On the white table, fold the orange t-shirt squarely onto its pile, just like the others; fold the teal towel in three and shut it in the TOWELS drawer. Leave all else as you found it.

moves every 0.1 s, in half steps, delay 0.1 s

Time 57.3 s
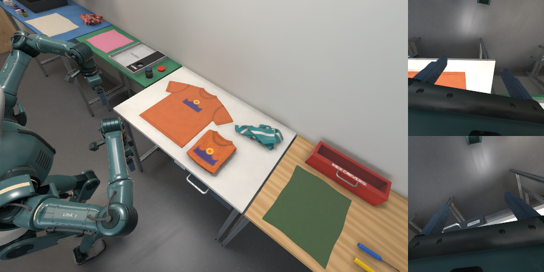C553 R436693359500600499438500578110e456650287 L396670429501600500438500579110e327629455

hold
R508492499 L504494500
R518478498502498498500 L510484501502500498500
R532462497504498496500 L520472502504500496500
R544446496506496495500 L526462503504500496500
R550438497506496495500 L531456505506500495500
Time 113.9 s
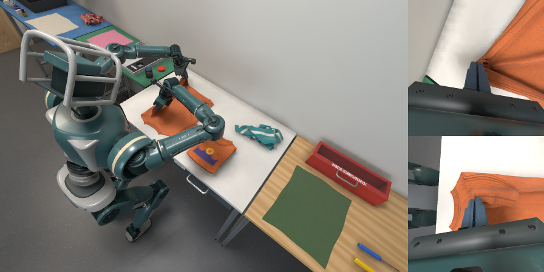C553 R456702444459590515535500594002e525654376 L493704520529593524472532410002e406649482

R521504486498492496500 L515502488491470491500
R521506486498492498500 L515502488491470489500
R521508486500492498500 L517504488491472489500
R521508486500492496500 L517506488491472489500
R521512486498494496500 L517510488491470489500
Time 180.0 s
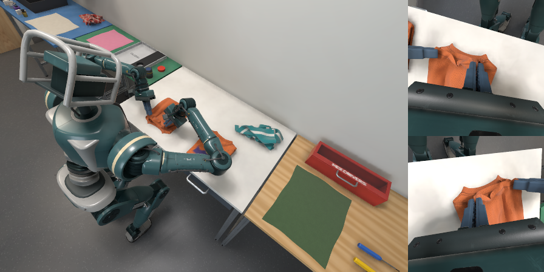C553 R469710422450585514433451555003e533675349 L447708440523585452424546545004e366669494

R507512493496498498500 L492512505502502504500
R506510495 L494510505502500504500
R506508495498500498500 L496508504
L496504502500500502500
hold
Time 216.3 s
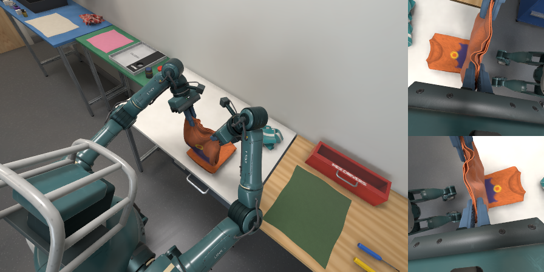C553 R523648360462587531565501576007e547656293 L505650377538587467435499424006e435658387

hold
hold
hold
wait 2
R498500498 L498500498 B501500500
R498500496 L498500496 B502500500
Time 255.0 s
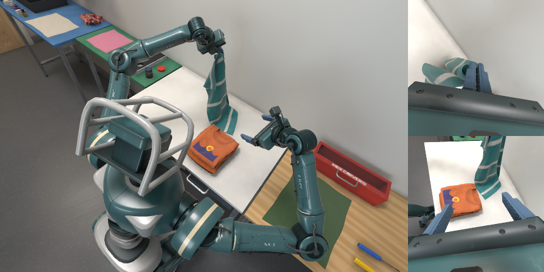C553 R559641370465560572571468562100e593659277 L532624466553567551581442491004e437616417

hold
hold
hold
hold
hold
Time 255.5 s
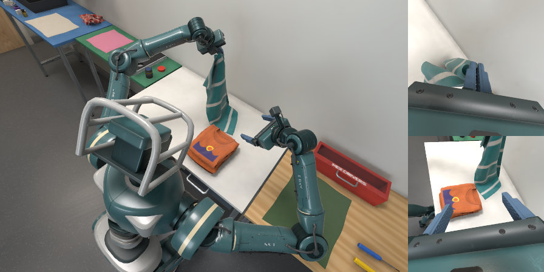C553 R559641370465560572571468562100e593659277 L532625466553567551581442491004e437616417

hold
hold
hold
hold
hold
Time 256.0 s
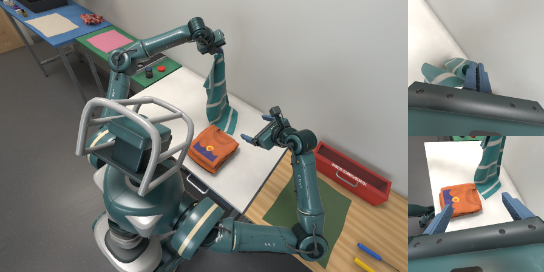C553 R559641370465560572571468562100e593659277 L532625466553567551581442491004e437616417

hold
hold
hold
hold
hold
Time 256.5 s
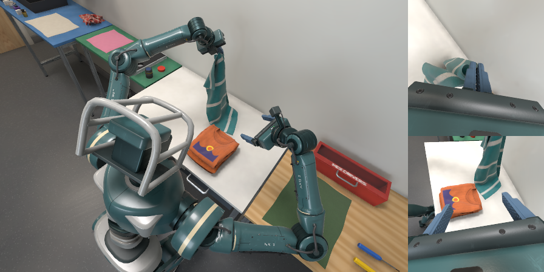C553 R559641370465560572571468562100e593659277 L532625466553567551581442491004e437616417

hold
hold
hold
hold
hold
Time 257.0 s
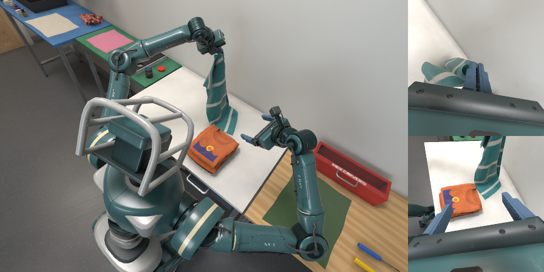C553 R559641370465560572571468562100e593659277 L532625466553567551581442491004e437616417

hold
hold
hold
hold
hold
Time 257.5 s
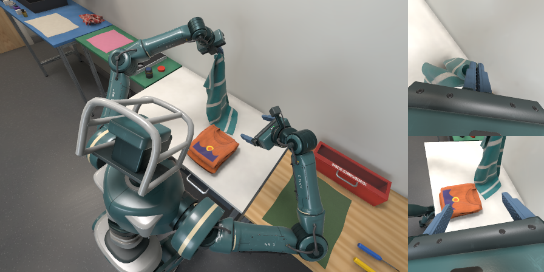C553 R559641370465560572571468562100e593659277 L532625466553567551581442491004e437616417

hold
hold
hold
hold
hold
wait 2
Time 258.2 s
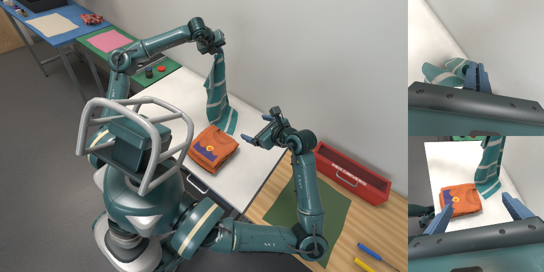C553 R559641370465560572571468562100e593659277 L532625466553567551581442491004e437616417

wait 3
B500501500
B500504500
B500508500
B500513500
B500517500
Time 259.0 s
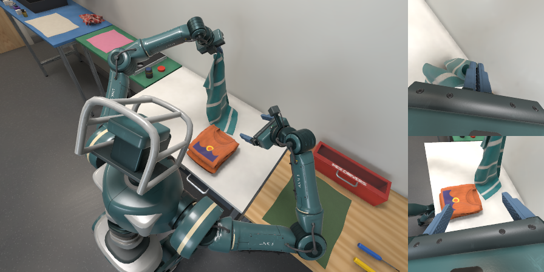C553 R558641371465560572571468562100e592659278 L531625467553567551581442491004e436616418

B500521500
B500525500
B500528500
B500531500
B500533500
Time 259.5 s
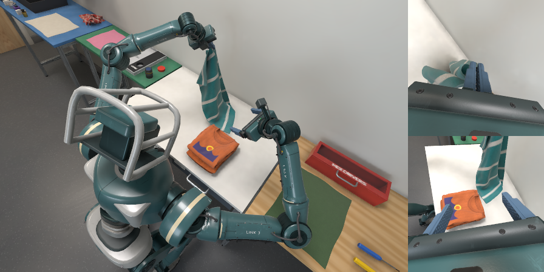C553 R549641379465560572571468562100e582659286 L521625475553567551581442491004e426616426

B500535500
B500536500
B500537500
B500537500
B500537500
